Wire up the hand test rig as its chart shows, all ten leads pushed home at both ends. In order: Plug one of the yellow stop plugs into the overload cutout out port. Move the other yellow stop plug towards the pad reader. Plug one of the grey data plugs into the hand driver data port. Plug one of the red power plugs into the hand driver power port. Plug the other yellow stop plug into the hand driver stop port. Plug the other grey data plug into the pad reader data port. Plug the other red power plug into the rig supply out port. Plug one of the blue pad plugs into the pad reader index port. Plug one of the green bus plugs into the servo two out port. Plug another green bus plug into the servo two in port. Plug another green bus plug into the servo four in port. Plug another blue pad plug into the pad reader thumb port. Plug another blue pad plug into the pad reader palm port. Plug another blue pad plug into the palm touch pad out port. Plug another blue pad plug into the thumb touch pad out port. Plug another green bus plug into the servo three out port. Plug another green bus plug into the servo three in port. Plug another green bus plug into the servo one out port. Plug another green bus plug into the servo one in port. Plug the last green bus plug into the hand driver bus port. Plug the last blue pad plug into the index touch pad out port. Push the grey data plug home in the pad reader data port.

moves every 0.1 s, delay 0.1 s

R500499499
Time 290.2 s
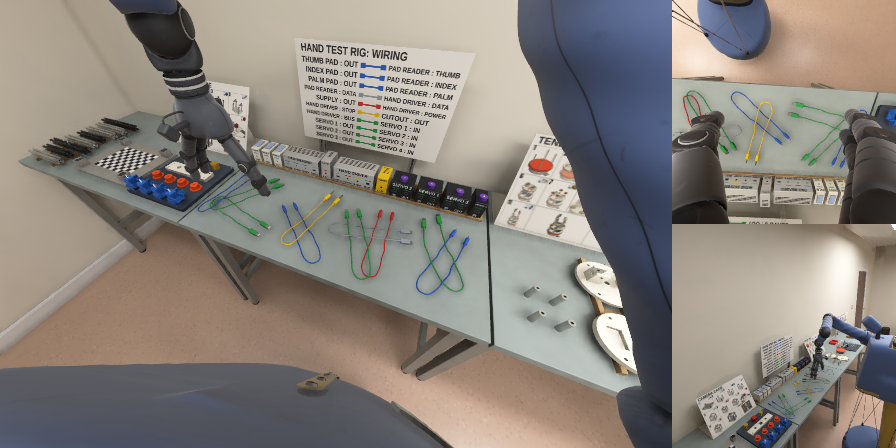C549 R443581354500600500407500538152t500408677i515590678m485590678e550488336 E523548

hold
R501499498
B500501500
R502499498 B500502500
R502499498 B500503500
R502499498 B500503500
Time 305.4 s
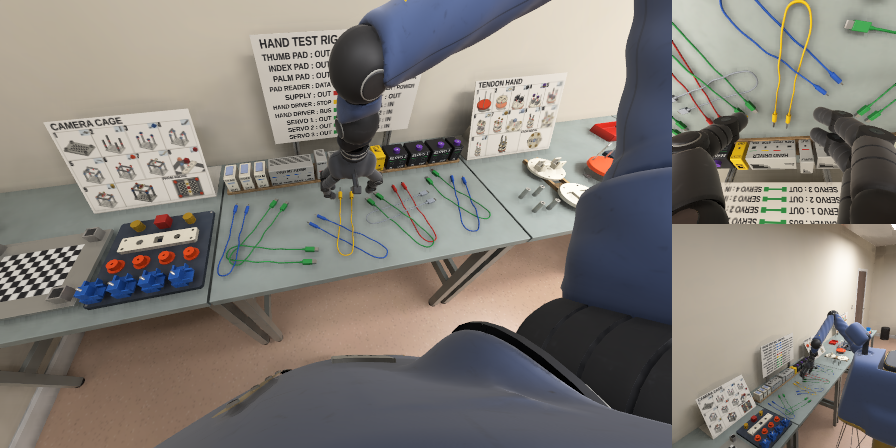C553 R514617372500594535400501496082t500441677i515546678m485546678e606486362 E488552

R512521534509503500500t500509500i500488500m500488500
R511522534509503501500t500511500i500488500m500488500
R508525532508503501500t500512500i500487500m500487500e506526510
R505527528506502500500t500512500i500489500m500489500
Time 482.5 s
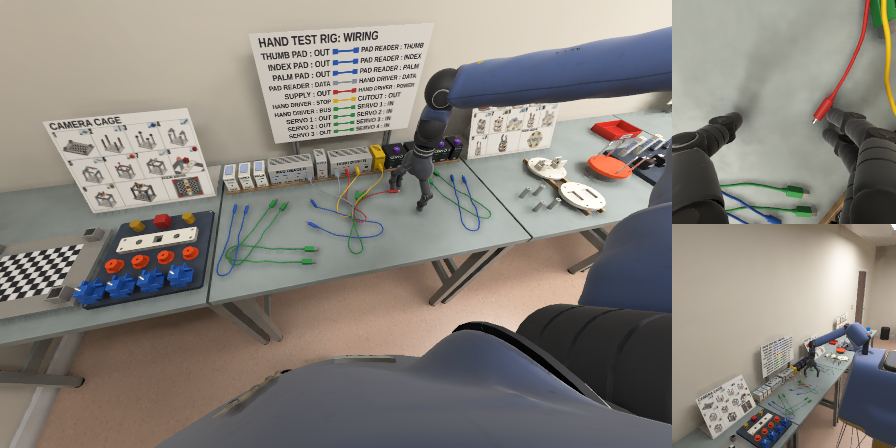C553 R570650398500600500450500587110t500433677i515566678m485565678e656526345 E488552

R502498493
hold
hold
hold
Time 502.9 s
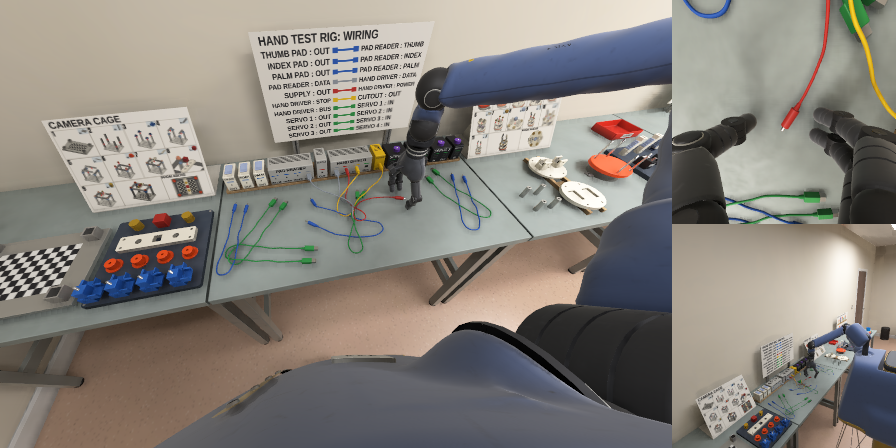C553 R562649398501600500468500595064t500456672i515543674m485542673e649524352 E488552

R491500509t500510495i500498500m500498500
R495502504501499500500t500497502i500499496m500499496
R499505501t500496500i500497495m500497496
R500507499t500498496i500497493m500497494
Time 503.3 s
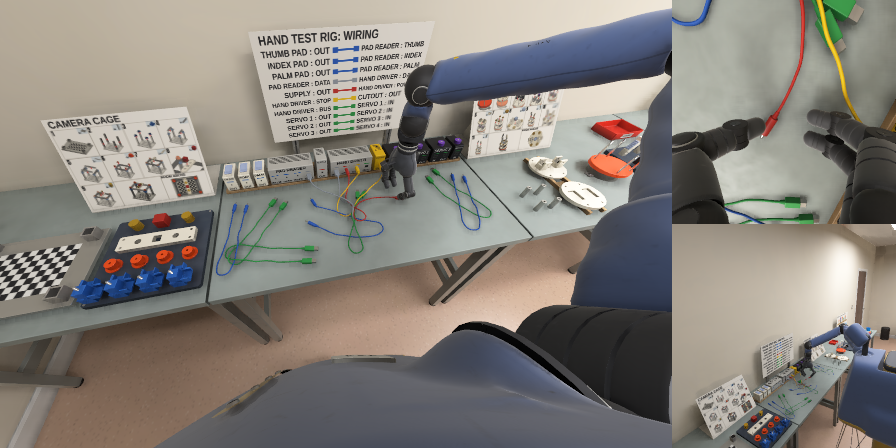C553 R558650402501600500466500594050t500463665i515536665m485535664e646524354 E488552

R499508499t500503494i500498497m500498498
R499507500t500504498i500498499m500499499e499503502
R499504500t500508498i500494498m500495498
R499501499t500501501i500499500m500499500
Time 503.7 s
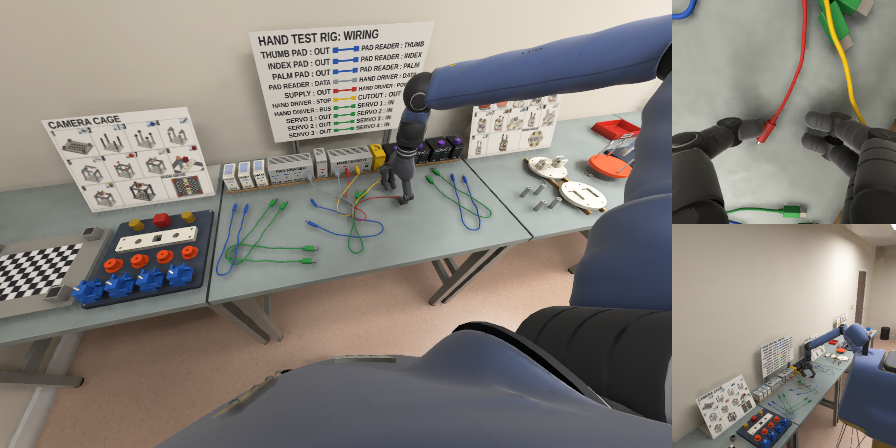C553 R558654403501600500466500594046t500465659i515533660m485533660e645525355 E488552

Rt500502499i500497499m500497499
Rt500498499i500503501m500502501
hold
Rt500498500
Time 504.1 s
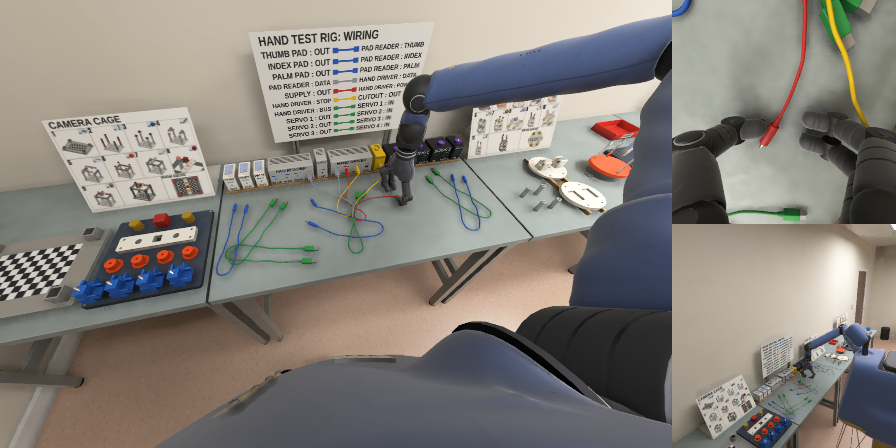C553 R558654403501600500466500594041t500467659i515531659m485531660e645526355 E488552

hold
Rm500501500
hold
R500498498500501500500t500503500i500497500m500497500
R501497496500505500500t500505499i500498499m500497499
R501497495500509501500t500503500i500497500m500497500
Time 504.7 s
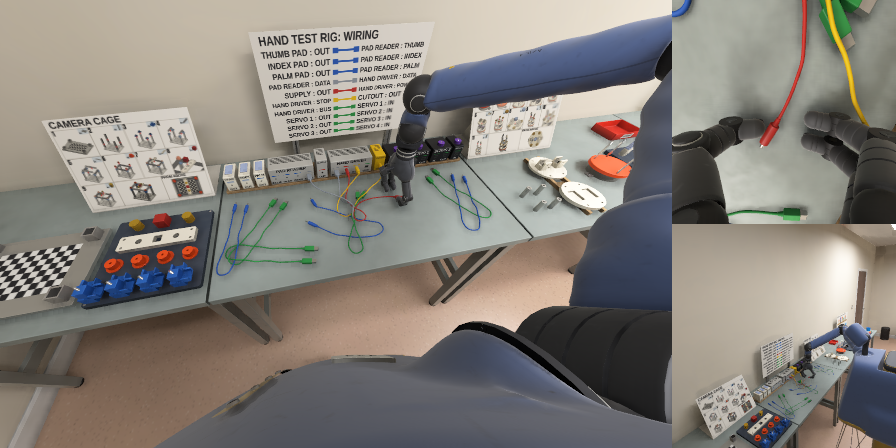C553 R558654402501600500466500594043t500466659i515532660m485532660e645526355 E488552

R501497494500510501500t500503499i500498499m500498499
R502498494500510500500t500503500i500496500m500496500
R501498494500511499500t500503500i500496500m500496500
R501498494500512500500t500503501i500496501m500496501
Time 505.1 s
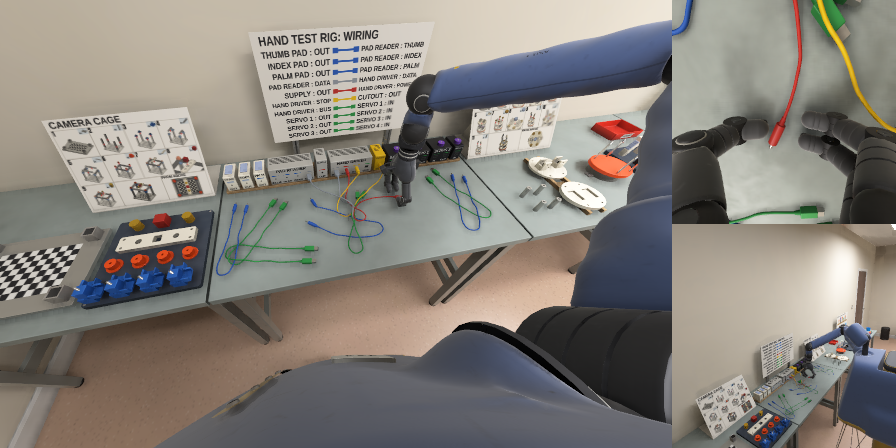C553 R559654401500600500480500598035t500471658i515529659m485528659e648527353 E488552

R500499495500513500500i500496501m500496501e503502498
R500500496500509500500t500503500i500495500m500495500
R499500498t500503500i500496500
R499501499t500501500i500499500m500499500
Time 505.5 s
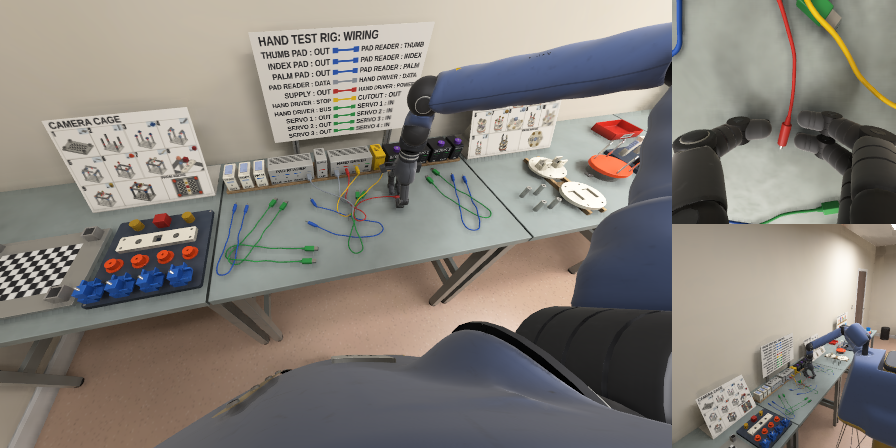C553 R560654399500600500497500600027t500474659i515524660m485523660e648527353 E488552

R499501499t500503498i500497499m500497499
R500501499t500501500i500499500m500499500
R500501499t500502499i500498499m500498499
R500501499t500501501i500500501m500501501
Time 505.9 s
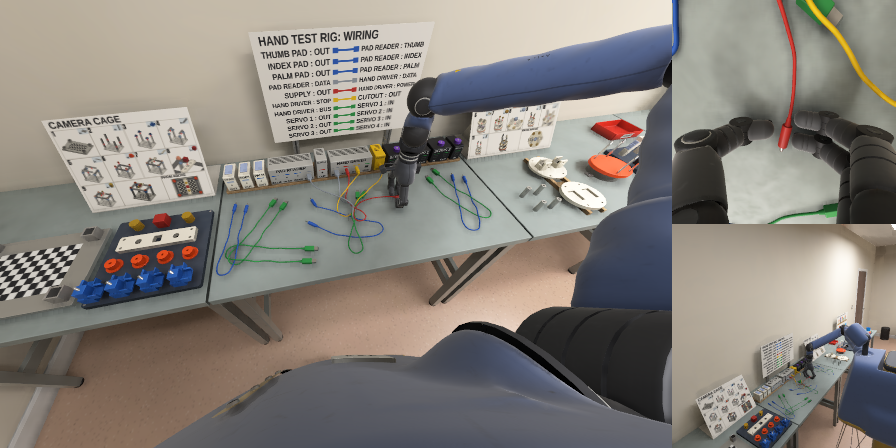C553 R560655399500600500497500600021t500477658i515520660m485520659e648528353 E488552

R499498499
Ri500501501
hold
R500499499
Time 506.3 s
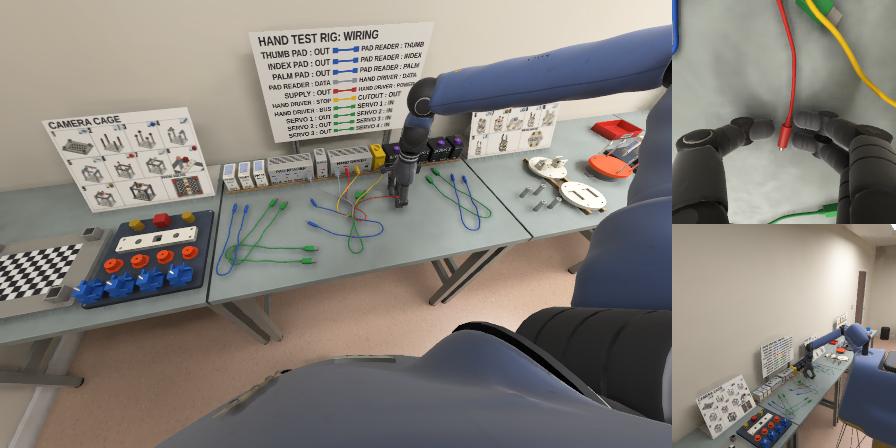C553 R560655399500600500497500600020t500478659i515521660m485520660e648528353 E488552

hold
Rm500501500
R499499499
R497499498
Rt500505500i500495500m500495500
R498500499
Ri500495500m500495500
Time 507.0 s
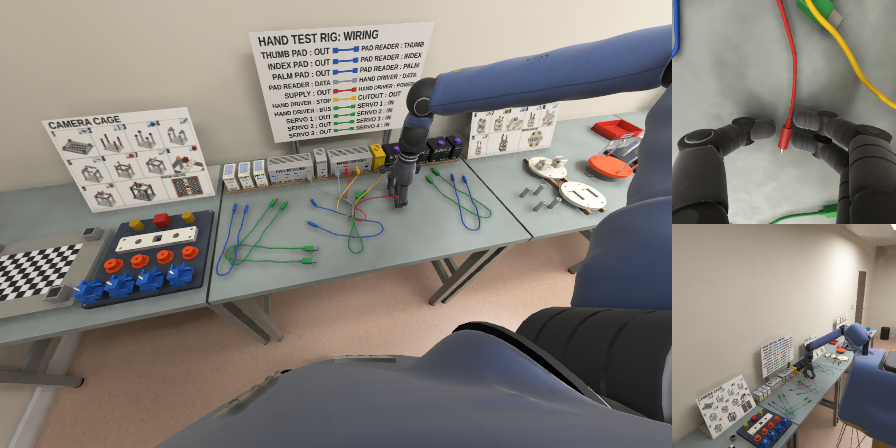C553 R559655399500600500497500600016t500481659i515519660m485519660e648528353 E488552

R499499499t500503500i500495500m500495500
Rt500503500i500495500m500495500
Rt500503500i500495500m500495500
Rt500498500i500495500m500501500
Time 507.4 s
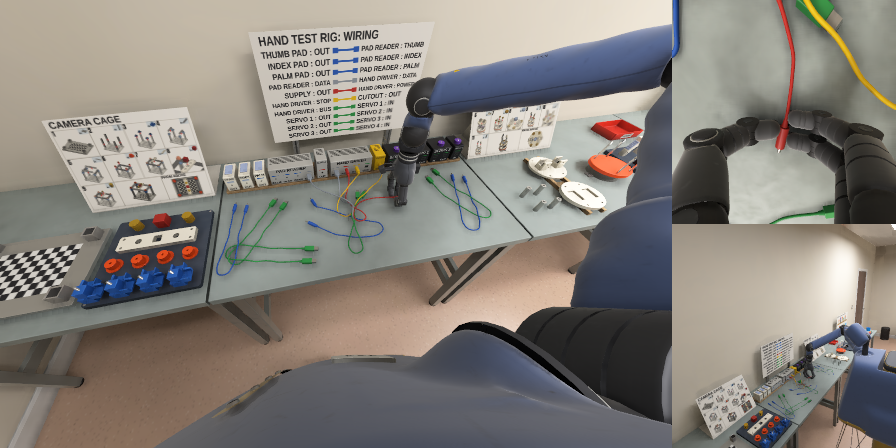C553 R559655399500600500497500600007t500484659i515513660m485514660e648528353 E488552

Rt500500499i500499499m500499499
Rt500504498i500497498m500497498
Rt500507497i500496498m500494498
Rt500508496i500495497m500493497
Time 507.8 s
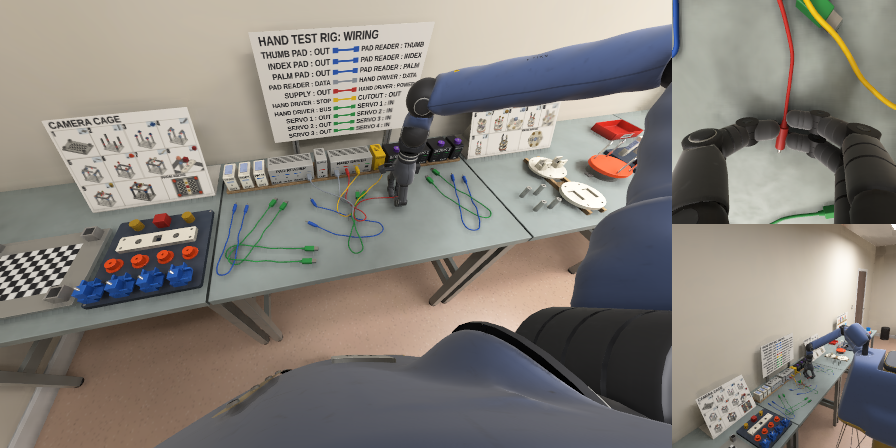C553 R559655399500600500497500600006t500484658i515512660m485513660e648528353 E488552

Ri500494497
R499496499t500507496
R499492499
R499487499
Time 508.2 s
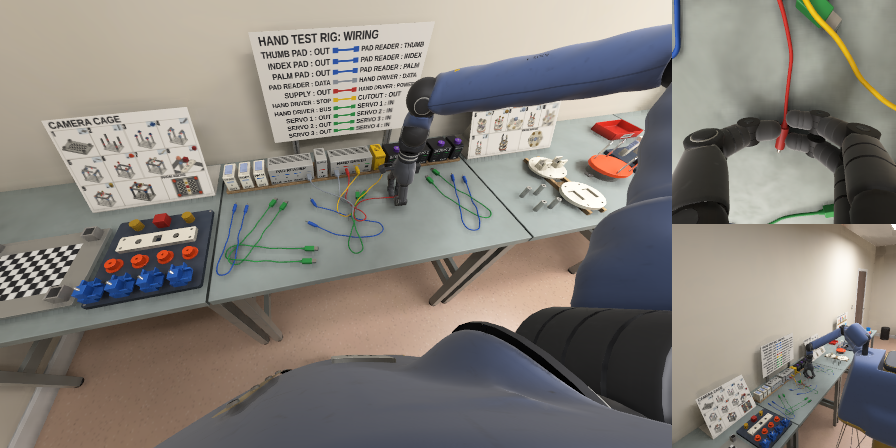C553 R559654399500600500497500600004t500485658i515511660m485512660e648528353 E488552

R499482499
R499478499500499500500t500505498i500496498m500495498
R497477498500497500500
R492478498499494500500e495488501
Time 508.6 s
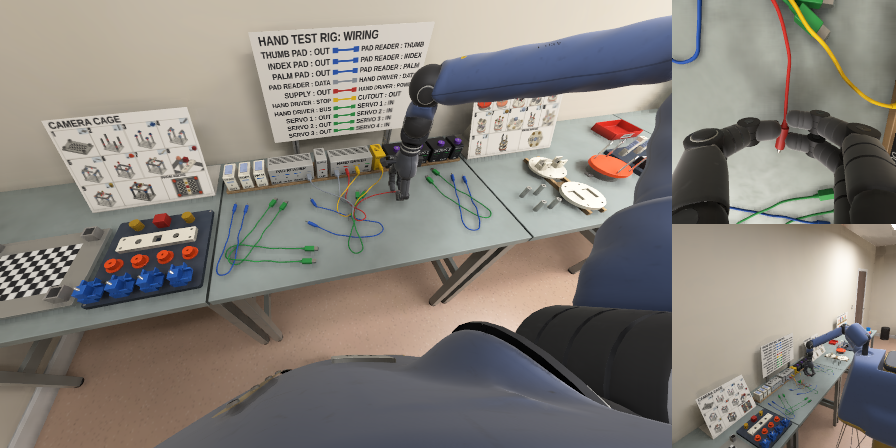C553 R559646399500600500496500600004t500485658i515512660m485513660e649525352 E488552

R487480498499490499500
R483483498500487499500
R481487497500485500500
R480488497500484500500
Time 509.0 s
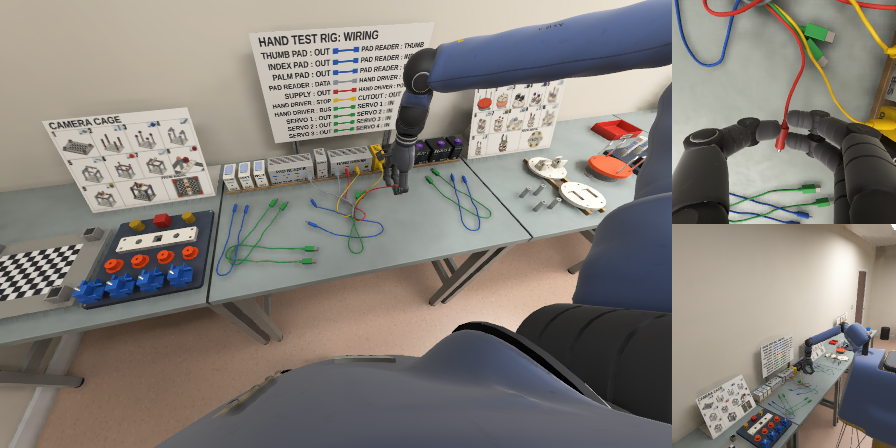C553 R553639398500600500480500598005t500485658i515512660m485512660e646520353 E488552

R479488496500484500500
R480488496500484500500e485490508
R480489497500484500500
R479490498500484500500
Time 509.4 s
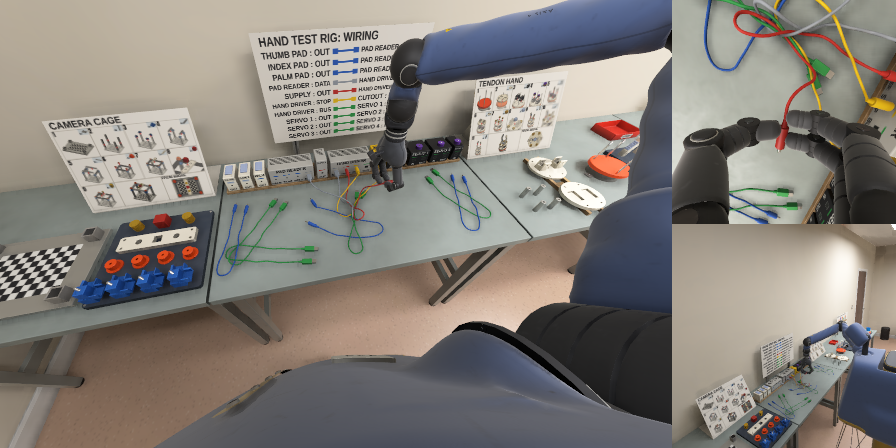C553 R545635397500600500456500590005t500485658i515512660m485512660e639516356 E488552

R479492499499484500500
R478494500499484500500
R477496501500484500500i500495498
R477497501501483500500t500506497m500494497e480494509
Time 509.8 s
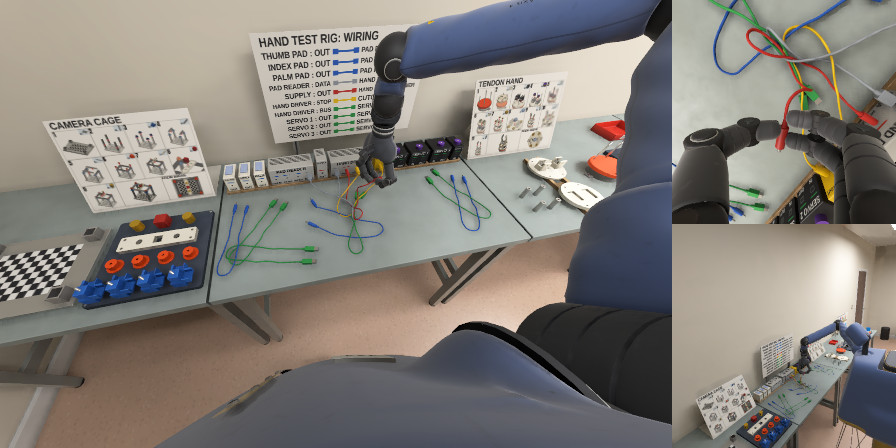C553 R535632397501600499435501576005t500485658i515512660m485512660e632513361 E488552

R477498502500483500500
R477498502500484500500t500507497i500494497
R477497502500484500500m500493497
R477497502500484500500t500505498i500495498m500495498
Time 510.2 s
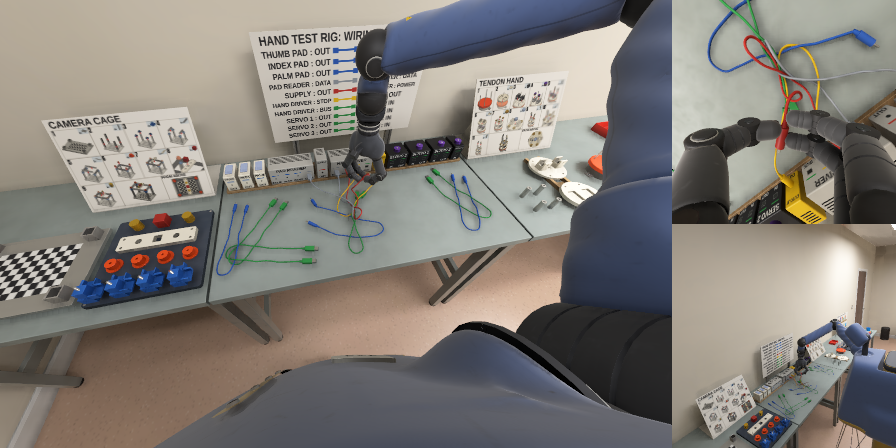C553 R526631398501600499418501557004t500485658i515512660m485512660e622510365 E488552

R477497502500484500500t500506497i500494497m500494497e480496508
R477498502500484500500
R478498502500484500500i500495497m500494497
R478500502500484500500i500494497m500493497
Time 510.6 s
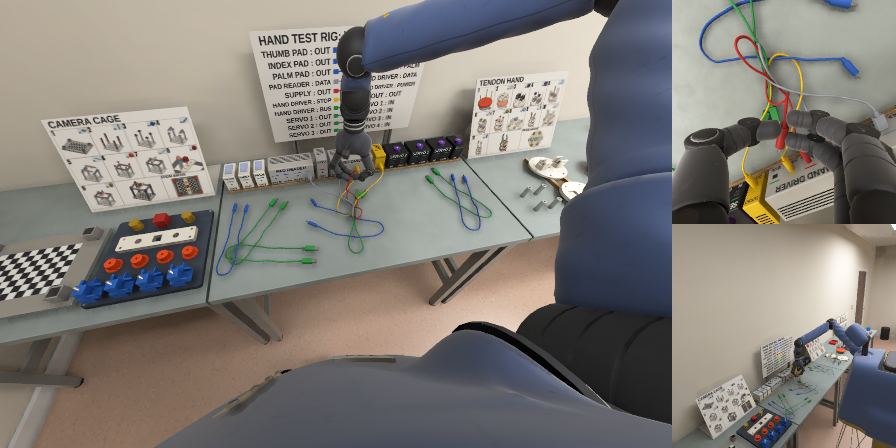C553 R516631400502600499406502535004t500485658i515511660m485512660e612507369 E488552

R479502503500484500500t500507496e480499508
R480505505501484501500t500505497i500495497m500494497
R481508506501484501500t500506497i500494497
R482510506500484500500t500507497m500493497
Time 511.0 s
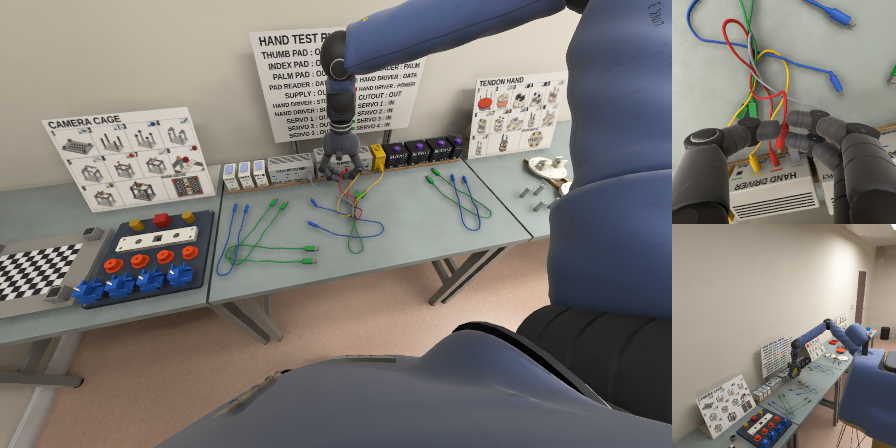C553 R507633402501600500401501511004t500485658i515511660m485512661e603506372 E488552

R481509506500484500500t500508496i500493496m500493496e479503508
R482509506500484500500
R483509505501484500500m500492496
R483511505501484500500
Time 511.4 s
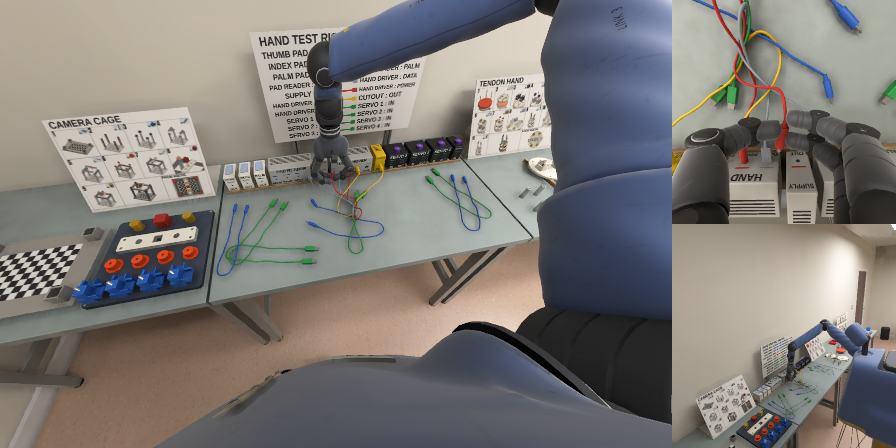C553 R498639405502600500401502483004t500486658i515511660m485512661e592508376 E488552

R484512507500486500500
R488514509500491500500
R492514511501496501500e489509505
R495509511t500506497i500494497m500494497
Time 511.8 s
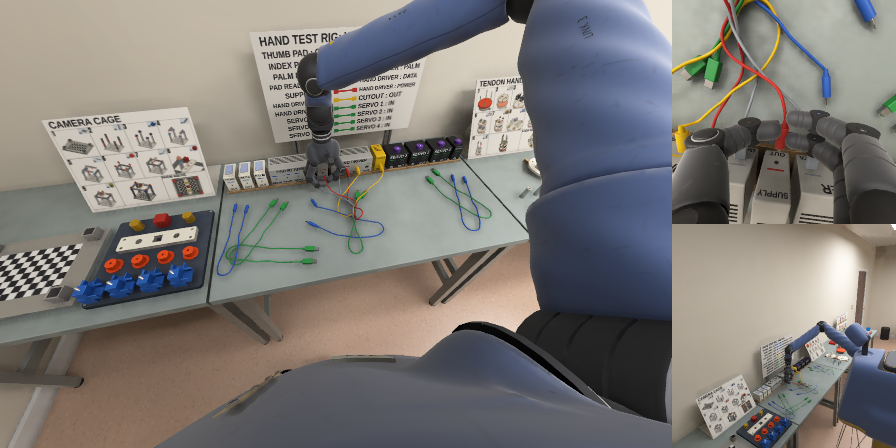C553 R494645409502600499405502469003t500486658i515511660m485512661e586511379 E488552

R496503509
R498500507t500505497i500495497
R498499504
Rt500506497i500494497
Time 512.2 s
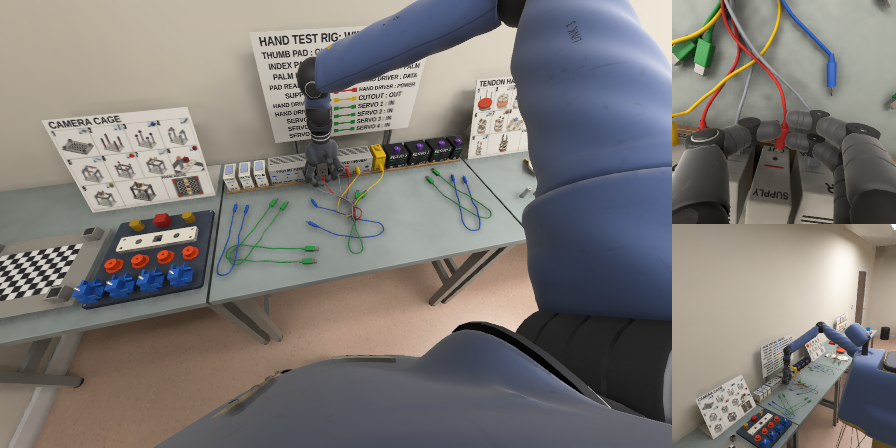C553 R492646413501600500405501468004t500486658i515511660m485512661e583512380 E488552

R499500502t500507496m500493496
Rt500508496i500493496m500492496
hold
hold
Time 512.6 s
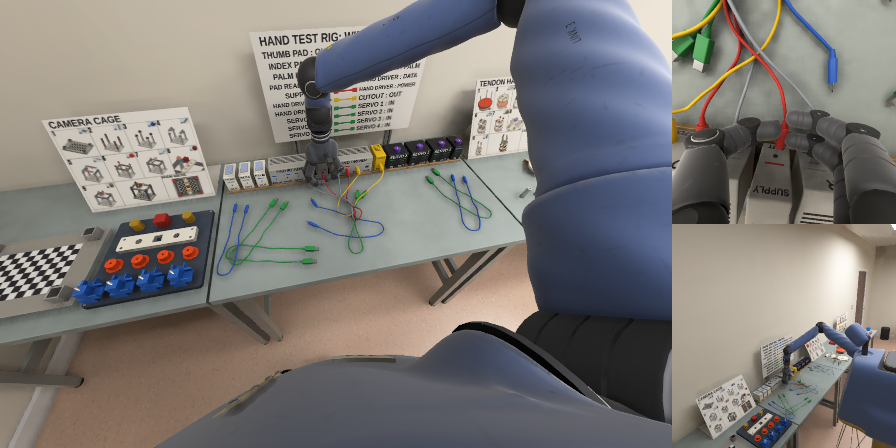C553 R492646413501600500405501468003t500486658i515511660m485512661e583512379 E488552

R499499499500500499500
R500498499500499500500t500505498i500495498m500494497
R501497499499499501500i500495497
R502498499499499501500
R501499500
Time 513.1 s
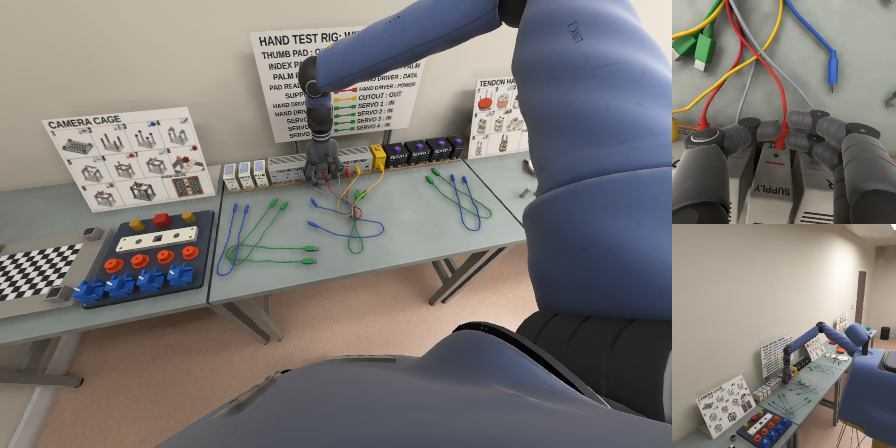C553 R492646413500600500405500468004t500486658i515511661m485512661e584512379 E488552

R500499501
R499498501
R499498501
R499499501
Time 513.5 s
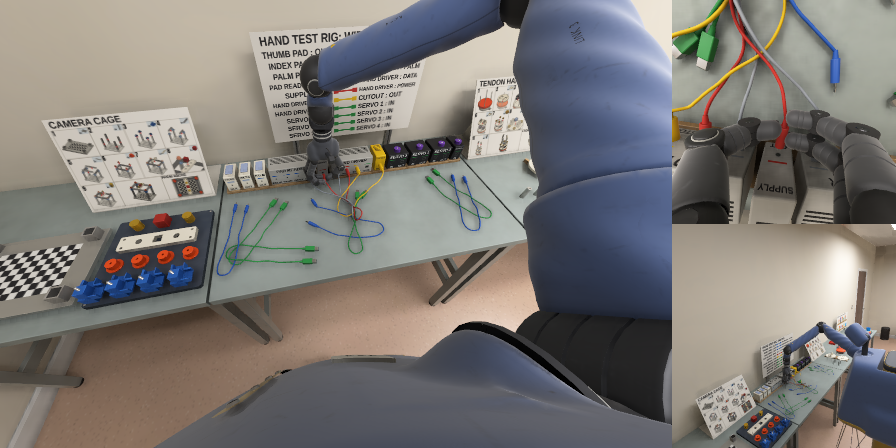C553 R493646414500600499406500467004t500485658i515511660m485512661e585512379 E488552

R499499501
hold
R499499500
R499499501
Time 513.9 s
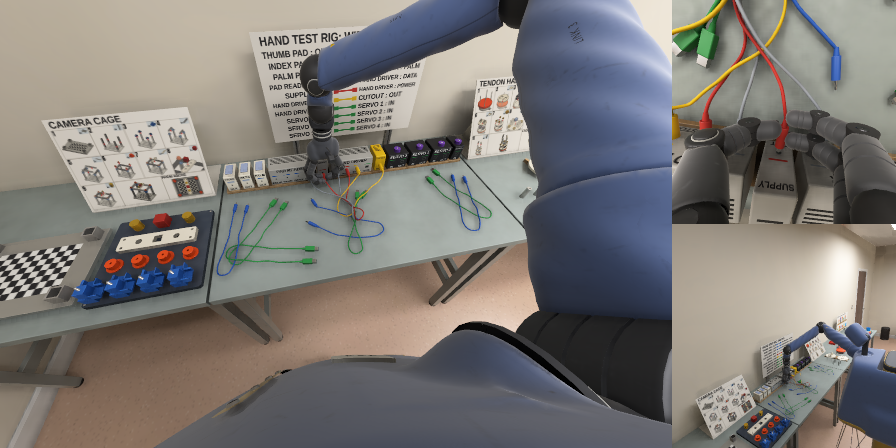C553 R493646415500600499406500467004t500485658i515511660m485512661e584513379 E488552

hold
R499499500
R499499500t500506496i500494497
R499499500t500507496m500493496
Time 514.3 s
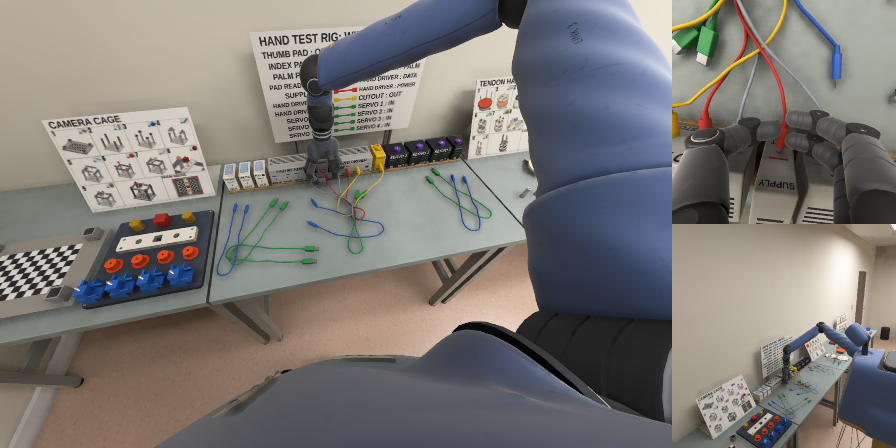C553 R492646416500600499406500467004t500485659i515511660m485512661e584513379 E488552

R499499501t500508496i500493497m500492496
hold
R499499501
R499499502
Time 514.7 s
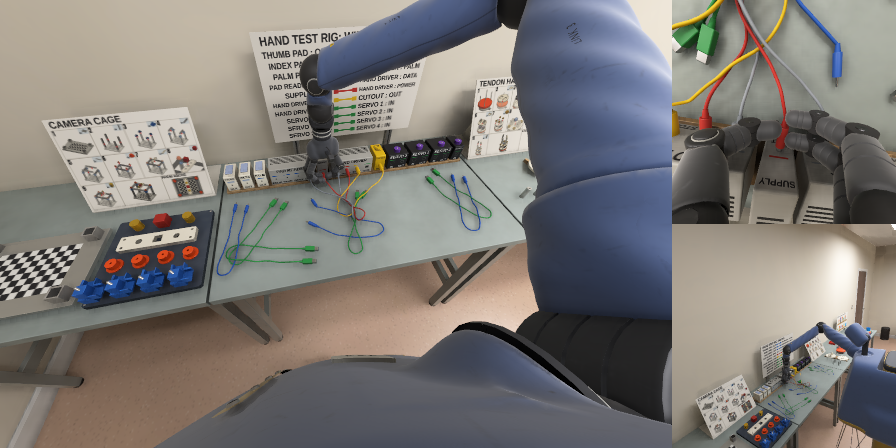C553 R492646416500600499406500467003t500486658i515511660m485512661e584513380 E488552

hold
R499499501
hold
R499499499
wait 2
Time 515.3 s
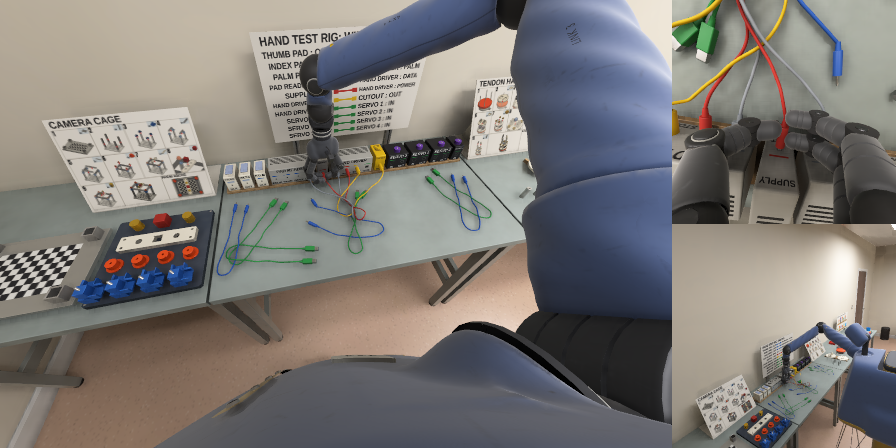C553 R492646416500600499406500467003t500486658i515511660m485512661e584513380 E488552

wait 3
Rt500510495i500492496m500491495
R499498499500500500500t500513492i500489494m500488493
Rt500514492
R499499500t500512493m500489494
R499499501t500510494i500492495m500491495
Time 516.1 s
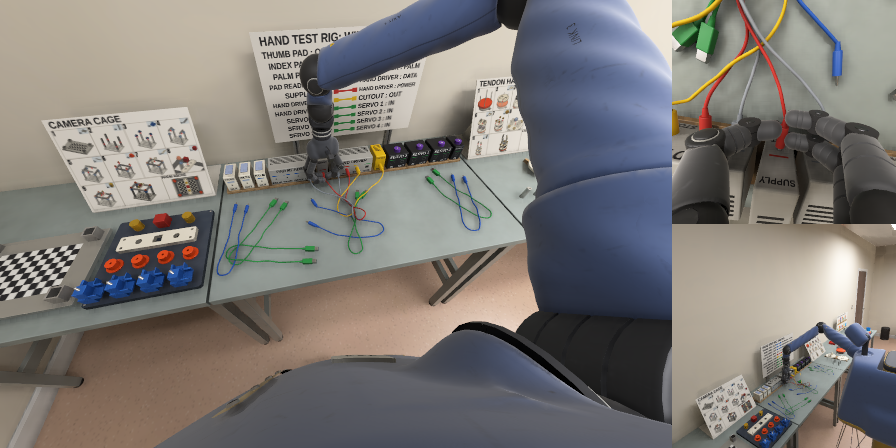C553 R492646416500600499406499467003t500486659i515510660m485512661e584513380 E488552

R499499502t500511494i500491495m500490495
R498499502t500513492i500489494m500488493
R498499503t500514492m500487493
hold
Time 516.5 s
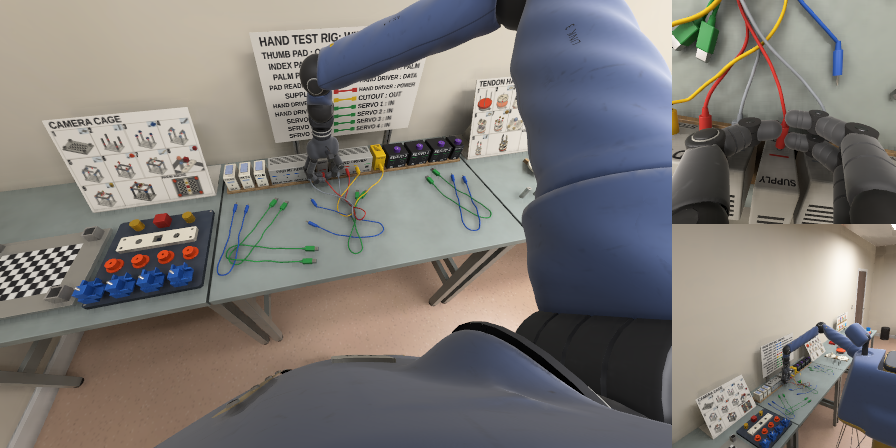C553 R492646417500600499406499467002t500486659i515510660m485512661e584513380 E488552

R498499504i500488493
R498498504
R498498504
R498499504
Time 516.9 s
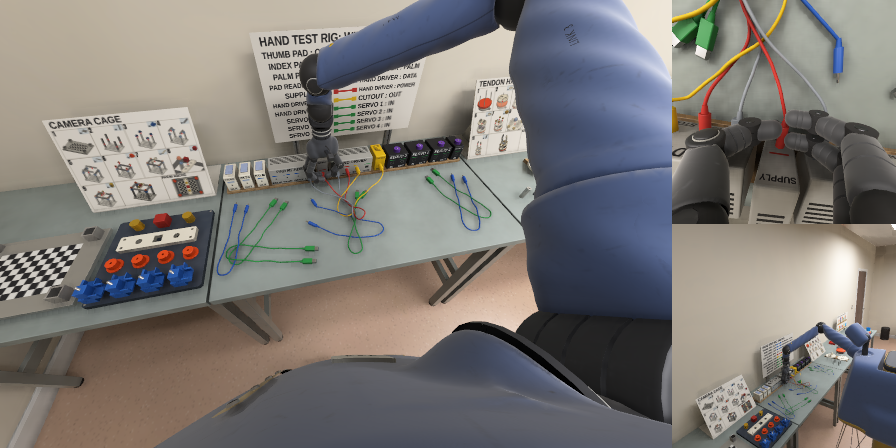C553 R492646418500600499406499467002t500486659i515510660m485511661e583513380 E488552

R498499504
R498498504
hold
hold
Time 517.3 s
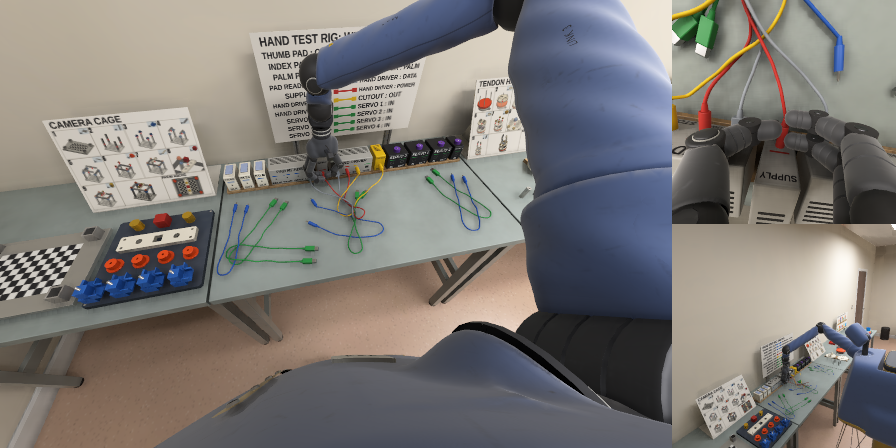C553 R492646418500600499406499467002t500486659i515510660m485511661e583514380 E488552

hold
R499498501t500513492i500490494m500489494
R499498499t500507495i500496497m500495496
R499498498t500499499i500504500m500503499
R499497498t500496500i500506500m500505500
R499496498t500496500i500506500m500505500
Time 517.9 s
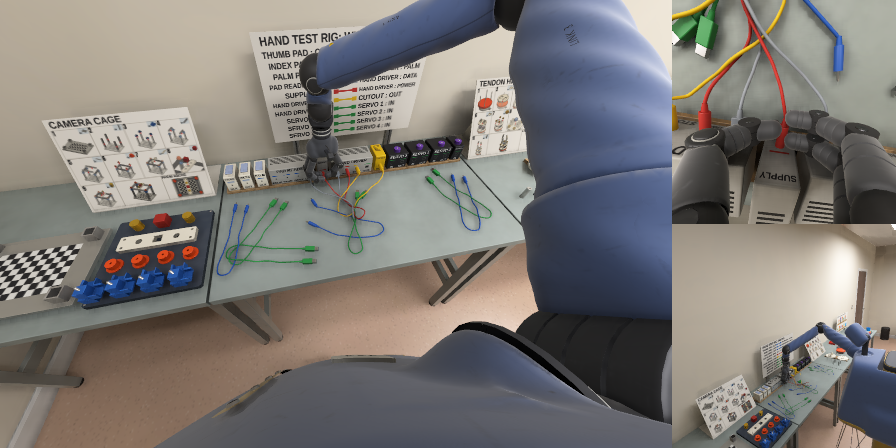C553 R492646418500600499406499467004t500485659i515511660m485512660e583513380 E488552

R500495497m500504500
R500493497m500502500
R500491498
R500490498
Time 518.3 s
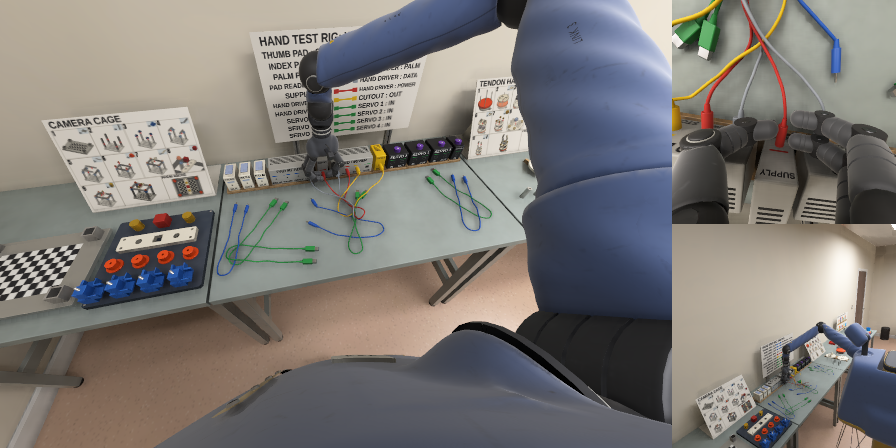C553 R492644417500600499406499467013t500482659i515517660m485517660e584512379 E488552

R500489497
R500485495
R499483493
R499488494e501493498
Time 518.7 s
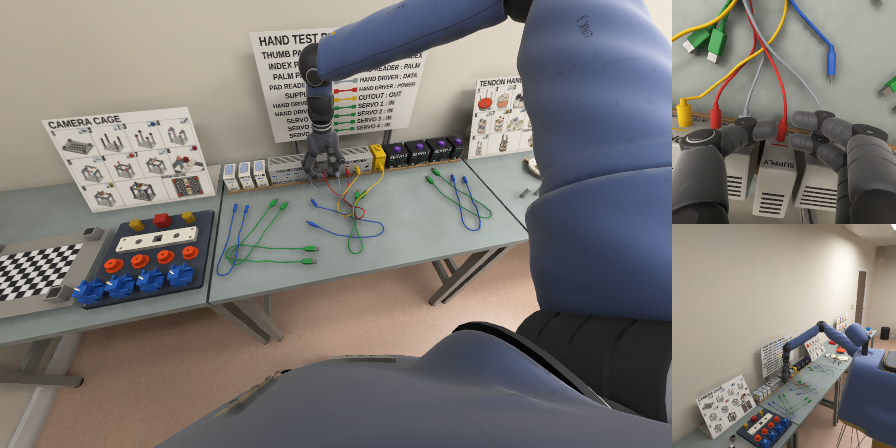C553 R492640416500600499406500467013t500481659i515517660m485517660e585510378 E488552

hold
hold
hold
R498493491500497500500t500499500i500501500m500501500
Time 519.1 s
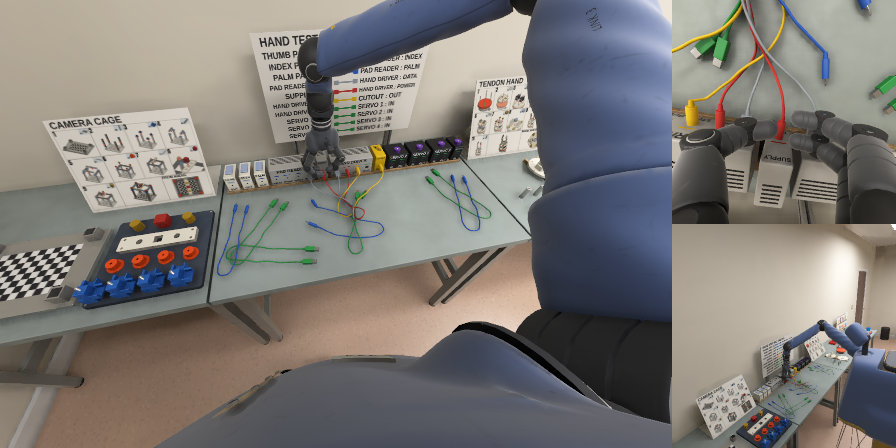C553 R492637415500600499406499467013t500481659i515517660m485517660e586508378 E488552

R496489482500493500500
R493491476501490500500i500501500m500501500
R491497473501489500500t500498500i500502500m500502500
R490502471500488499500e493497500
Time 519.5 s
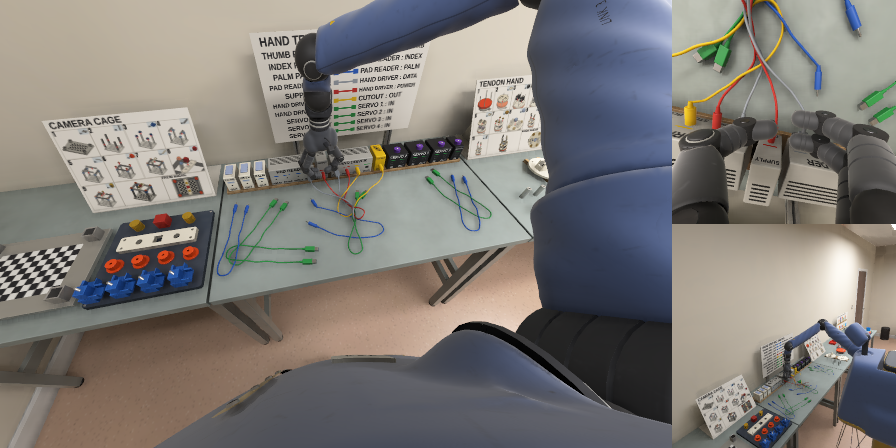C553 R490635407500600500410500456015t500481659i515518660m485518660e586505377 E488552

R490504471500487499500
R490505472500488500500
R492507475500490500500
R495515481500493500500
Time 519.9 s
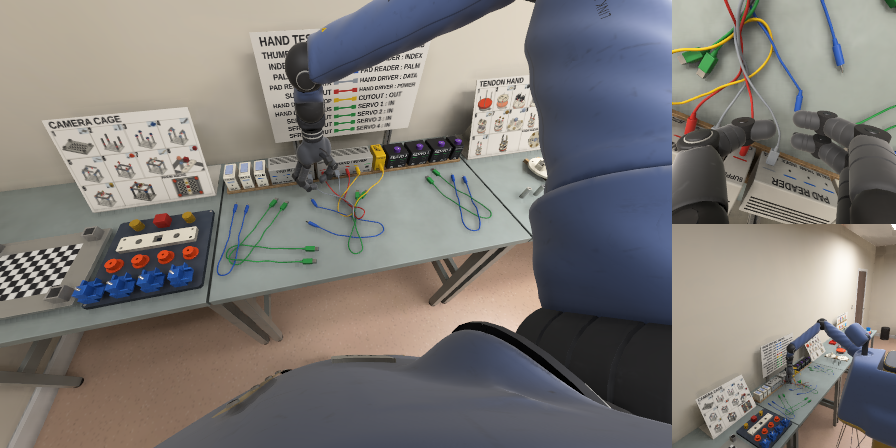C553 R487636397500600501418501442018t500479659i515519660m485519660e583504377 E488552

R497522487e495513506
R498524492
R498521495
R499515496
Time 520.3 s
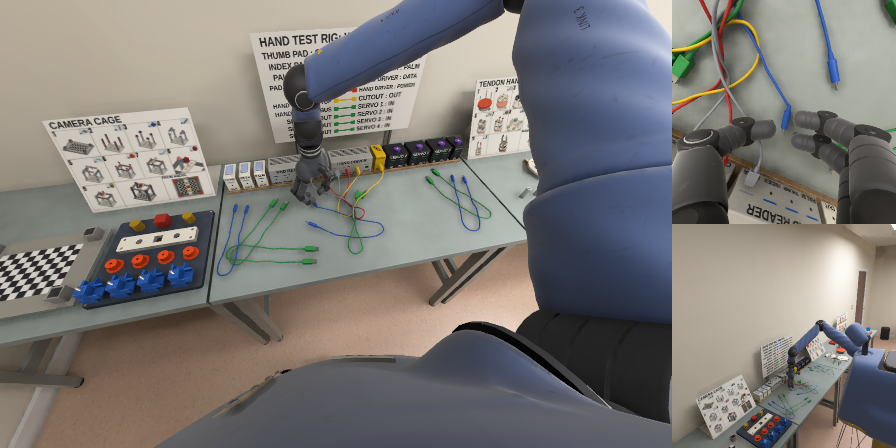C553 R485647391500600501422501437018t500479659i515520660m485519660e580510379 E488552

R500508498
R500502499
hold
hold
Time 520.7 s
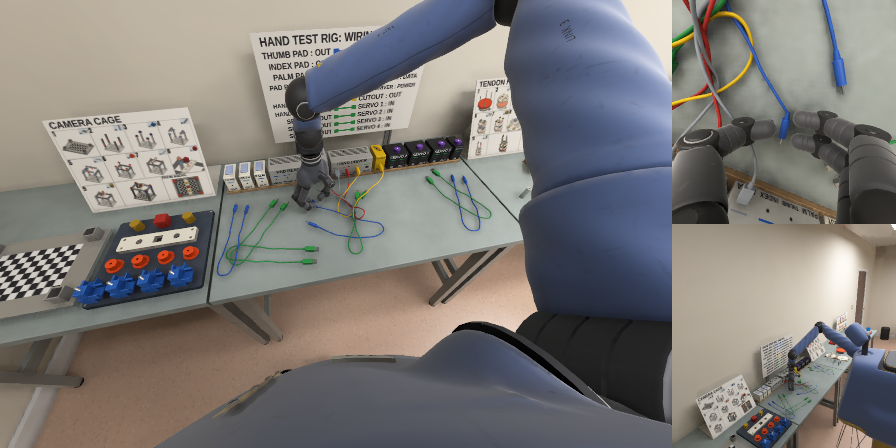C553 R485650390500600501422500437018t500479659i515520660m485519660e580512380 E488552

R499499498
R499501498
R499502498
R500503499
R500503499499499500500
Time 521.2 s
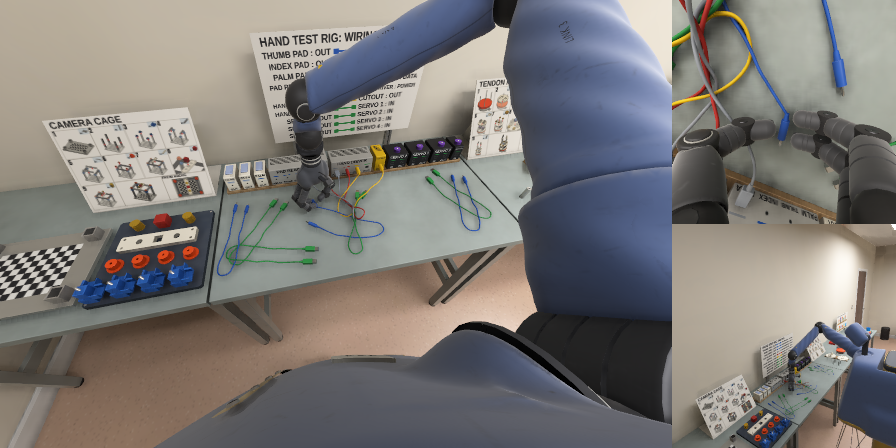C553 R485651390500600501422500437018t500479659i515520660m485519660e580512380 E488552

R500503499
R499504499500500500500
R499504499
R499503499
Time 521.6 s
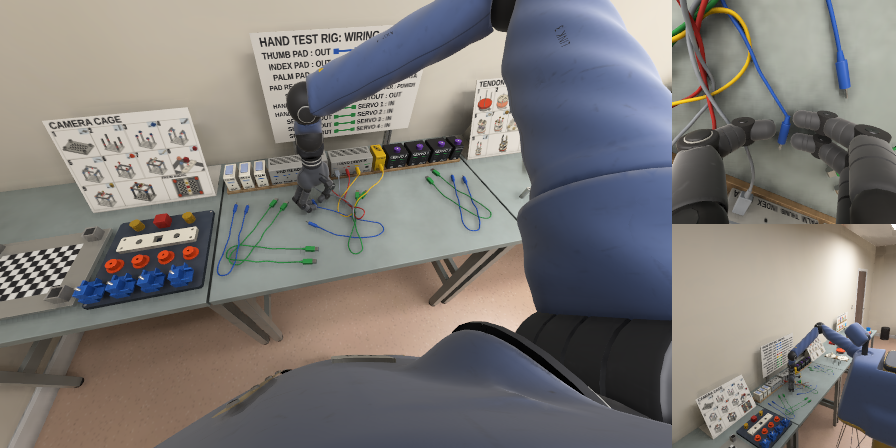C553 R486653390500600500423500437018t500479659i515520660m485519660e580514381 E488552

R499503499
R500503499
R500502499
R500501499e500501500
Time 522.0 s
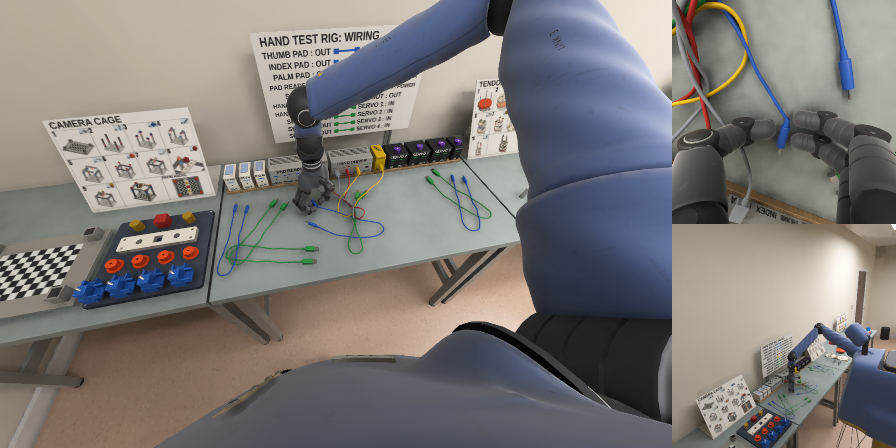C553 R486655390500600500423500437018t500479659i515520660m485519660e580515381 E488552

R499499499
hold
hold
hold
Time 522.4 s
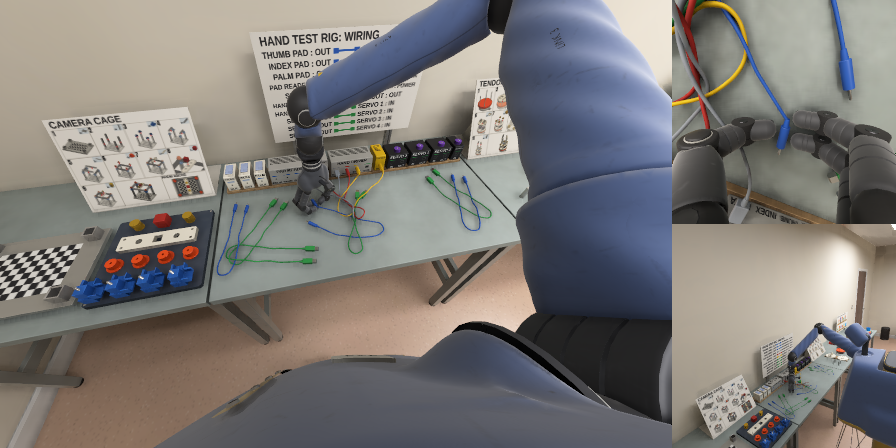C553 R485655390500600500423500437018t500479658i515519660m485519660e579515381 E488552

hold
R500499499m500501500
Rt500506500i500495500m500495500
hold
Ri500495500
Rt500503500i500495500m500495500
R499500499t500503500i500495500m500495500
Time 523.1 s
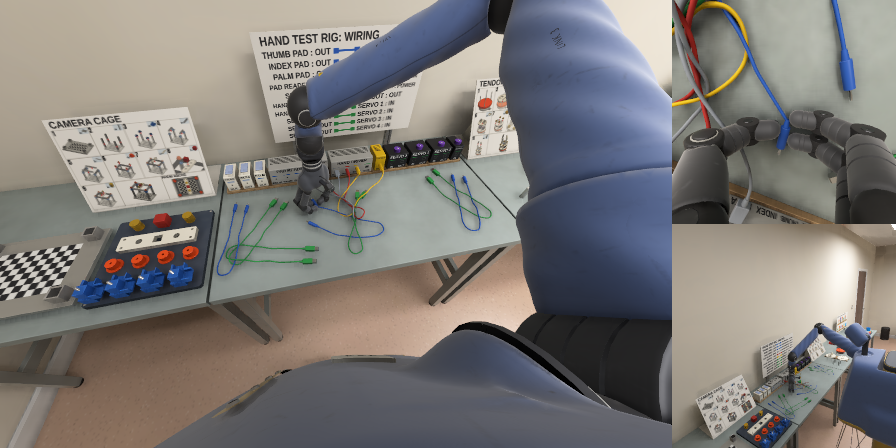C553 R486655390500600500423500437007t500485658i515514660m485515660e579515381 E488552

Rt500498500i500495500m500495500
Rt500500499i500499499m500499499
Rt500504497i500498498m500498498
Rt500507496i500497497m500497497
